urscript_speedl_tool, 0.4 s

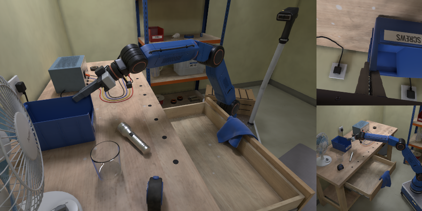R -326 324 588, -84 48 -24, 27 0 -96, 3. Camera 1324, -1 53 85, 100 1 0

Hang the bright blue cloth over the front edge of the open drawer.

speedl(in_tool([-0.010, 0.021, 0.054, 0.00, 0.00, 0.00]), a=5)
rq_move(254)
